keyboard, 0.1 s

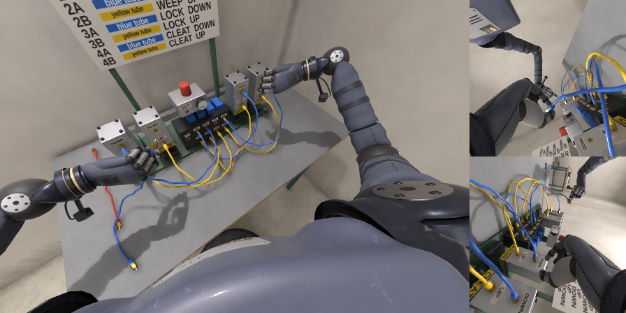R 107 355 525, -59 50 63, -73 0 -68, 12, tips 15 28 124, 15 66 125, 7 44 75, -10 40 66, -21 39 60. L -220 347 231, 27 27 93, -96 -1 28, 1, tips 15 -35 124, 16 -58 124, 6 -46 62, -10 -43 56, -22 -42 51. Base. Camera 601, 0 85 53, 100 0 0

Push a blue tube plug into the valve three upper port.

R> x1 L> d12 f4 w2 k1 x1
